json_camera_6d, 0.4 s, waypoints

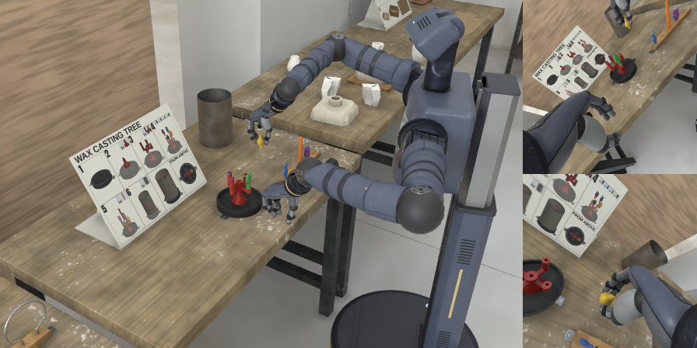R -2 -114 1897, 4 85 52, -84 -25 49, 18, tips 15 28 124, 25 61 126, 6 61 125, -10 43 56, -22 42 51. L 57 112 1548, -1 84 54, 66 41 -63, 30, tips 15 -24 124, 24 -69 126, 6 -70 125, -10 -41 66, -21 -39 60. Base. Camera 1887, 0 -84 -54
{"right": {"position": [-0.002, -0.114, 1.897], "rotation": [-0.547, 0.454, -0.703, -0.836, -0.254, 0.487], "gripper": 0.018, "thumb": [0.015, 0.028, 0.124], "index": [0.025, 0.061, 0.126], "middle": [0.006, 0.061, 0.125], "ring": [-0.010, 0.043, 0.056], "little": [-0.022, 0.042, 0.051]}, "left": {"position": [0.057, 0.112, 1.548], "rotation": [0.753, -0.347, 0.559, 0.658, 0.410, -0.631], "gripper": 0.030, "thumb": [0.015, -0.024, 0.124], "index": [0.024, -0.069, 0.126], "middle": [0.006, -0.070, 0.125], "ring": [-0.010, -0.041, 0.066], "little": [-0.021, -0.039, 0.060]}, "base": [0.000, 0.000, 0.000]}

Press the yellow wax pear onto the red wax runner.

{"right": {"position": [-0.033, -0.076, 1.842], "rotation": [-0.548, 0.450, -0.705, -0.835, -0.249, 0.490], "gripper": 0.003, "thumb": [0.019, 0.050, 0.117], "index": [0.022, 0.048, 0.121], "middle": [0.005, 0.052, 0.121], "ring": [-0.010, 0.044, 0.055], "little": [-0.021, 0.041, 0.051]}, "left": {"position": [0.057, 0.112, 1.548], "rotation": [0.753, -0.348, 0.559, 0.658, 0.411, -0.631], "gripper": 0.030, "thumb": [0.015, -0.024, 0.124], "index": [0.024, -0.069, 0.126], "middle": [0.006, -0.070, 0.125], "ring": [-0.010, -0.041, 0.066], "little": [-0.021, -0.039, 0.060]}, "base": [0.000, 0.000, 0.000]}
